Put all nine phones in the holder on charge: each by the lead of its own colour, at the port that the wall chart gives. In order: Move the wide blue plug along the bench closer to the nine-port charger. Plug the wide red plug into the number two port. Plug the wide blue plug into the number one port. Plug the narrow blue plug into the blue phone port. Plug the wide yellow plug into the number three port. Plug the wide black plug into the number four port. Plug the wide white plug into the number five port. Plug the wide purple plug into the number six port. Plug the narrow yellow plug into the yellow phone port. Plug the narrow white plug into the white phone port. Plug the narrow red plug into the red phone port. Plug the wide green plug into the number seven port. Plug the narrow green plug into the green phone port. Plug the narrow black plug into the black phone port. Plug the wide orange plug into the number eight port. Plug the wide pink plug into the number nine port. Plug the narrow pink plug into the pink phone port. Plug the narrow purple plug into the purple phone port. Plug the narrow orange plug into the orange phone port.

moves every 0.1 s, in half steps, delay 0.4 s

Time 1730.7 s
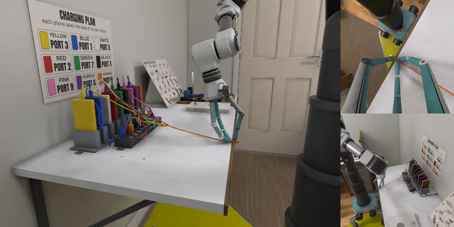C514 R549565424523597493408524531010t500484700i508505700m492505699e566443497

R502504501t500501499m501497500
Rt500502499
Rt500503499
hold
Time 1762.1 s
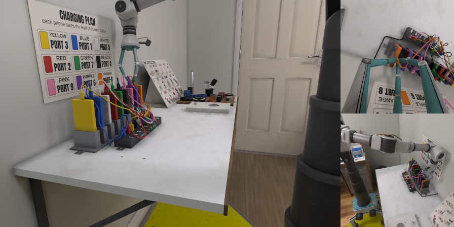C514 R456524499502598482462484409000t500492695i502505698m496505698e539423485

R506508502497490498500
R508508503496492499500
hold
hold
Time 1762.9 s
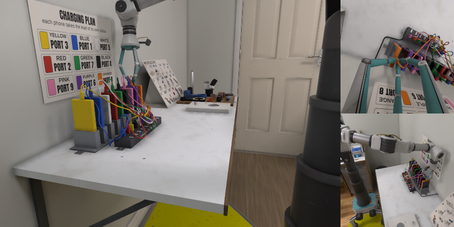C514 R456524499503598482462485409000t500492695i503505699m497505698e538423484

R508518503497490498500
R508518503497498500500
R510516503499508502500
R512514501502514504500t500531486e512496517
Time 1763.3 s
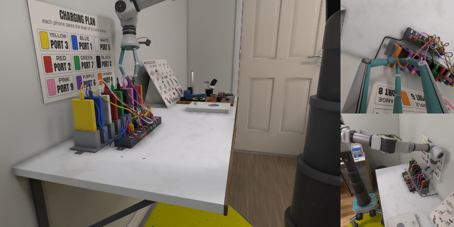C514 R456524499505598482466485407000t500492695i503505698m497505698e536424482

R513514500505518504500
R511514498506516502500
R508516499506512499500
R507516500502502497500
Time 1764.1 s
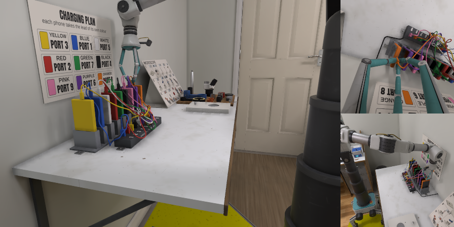C514 R456524499502599485458487410000t500493695i503505698m497506698e539422486

hold
hold
R510514503495500506500
R514512505489500514500
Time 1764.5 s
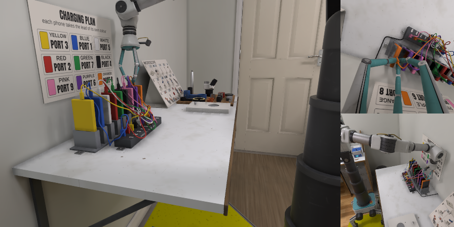C514 R456524499503598483462485409000t500493695i503505698m497505698e538423484

R517510508484500521500
R515510506482500521500
R512510504486500515500
hold
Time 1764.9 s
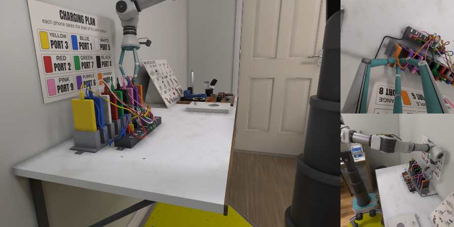C514 R456524499500598481462482409000t500493695i503505698m497505698e540423486

R506510499498500503500
hold
hold
R506512502500496500500
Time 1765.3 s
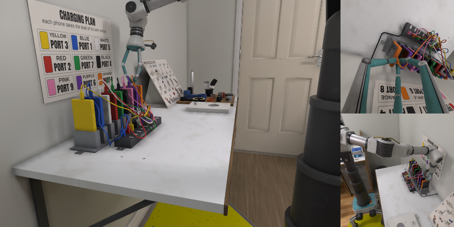C514 R456524499490596473465471411000t500493695i503505698m497505698e547423492

R504514501498492499500
R504516501497490498500
R504520501497490498500
R506520502497498500500
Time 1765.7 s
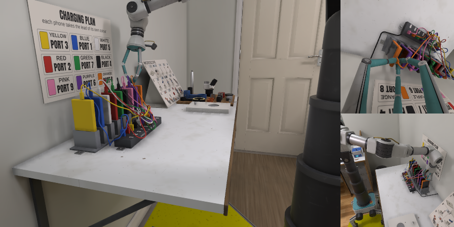C514 R456524499490596473465471411000t500493695i503505698m497505698e547423492

R509518502498506503500
R509514502501514506500
R510512500506518505500e526490522
R507512498509518502500e515488514
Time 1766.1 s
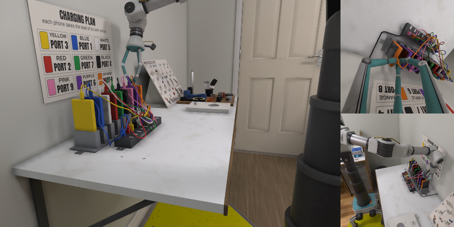C514 R456524499492595471470470410000t500493695i503505699m497505698e544425490

R507512498507514498500
R504512501502502497500
R503512502498494496500
R503512502495490496500
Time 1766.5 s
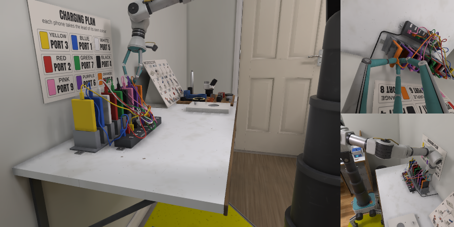C514 R456525499487596475462471412000t500493695i503505699m497506698e550423494

R506512502496492499500
R506512499497494500500
R506512502
hold
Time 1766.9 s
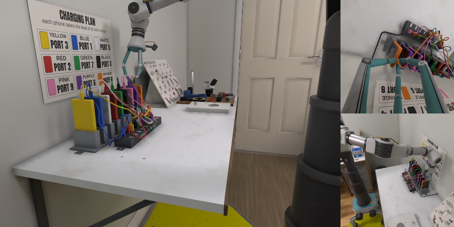C514 R456525499489596474463472412000t500493695i503505699m497506698e548423493

hold
hold
R506514502500498497500
R506518502500496497500
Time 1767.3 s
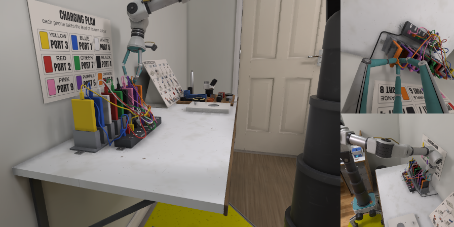C514 R456525499489596472465470411000t500493695i503505699m497506698e547423492

R504520501500494497500
R506522502498496499500
R507522500497498500500
R508522503499504502500
R509522502500506503500
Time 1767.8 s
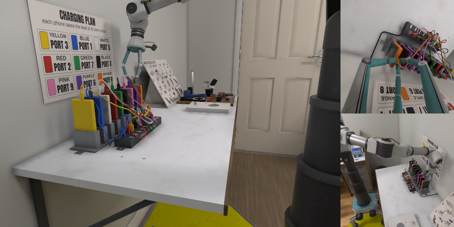C514 R456525499491596472466471411000t500493695i503505698m497506698e546424491

R507522500503510502500
R508522499504508501500
R506520499504506498500
R506520499502502497500
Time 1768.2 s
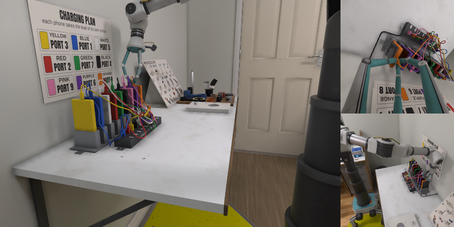C514 R456525499490595471467469411000t500493694i503505699m497506698e546424491

R506522499501496496500
R506522502498496496500
R506522502497496498500
hold
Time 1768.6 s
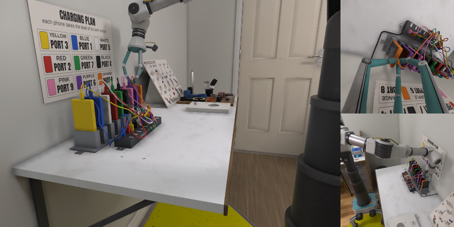C514 R456525499488596474463471412000t500493694i503505699m497506698e548423493

hold
hold
R507518500
R506514499
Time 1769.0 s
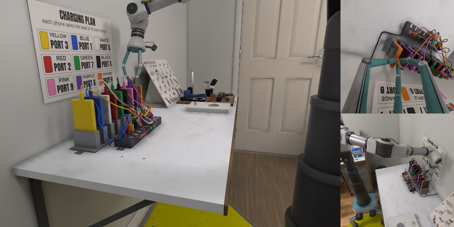C514 R456525499489596473464471411000t500493694i503505699m497506698e547424492

R504510501
R504506501
R504502501
R504500501
hold
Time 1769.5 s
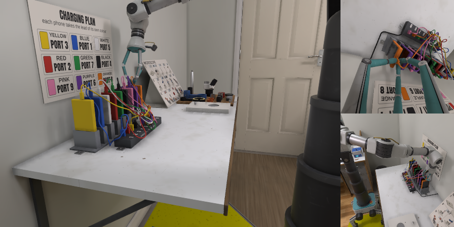C514 R456525499490596472465471411000t500493694i503505699m497506698e547424492

hold
R504504498
hold
hold
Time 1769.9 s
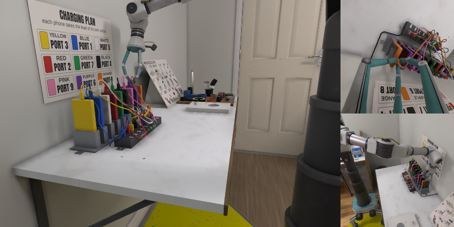C514 R456525499490596472465471411000t500493695i503505699m497506698e547424492

R504506501
hold
hold
hold
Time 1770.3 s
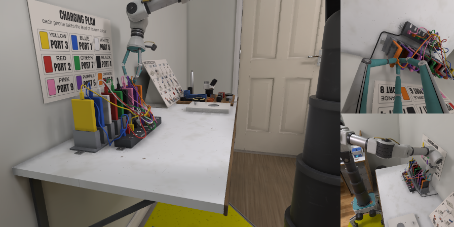C514 R456525499490596472465471411000t500493695i503505699m497506698e547423492

Rt500488501i512504501m488503502
Rt500488500
Rt500488499m488503501
Rt500494500i508503501m493503501
Rt500500502i503501500m498501500
Rt500501504i501500500
Rt500500503i499500500
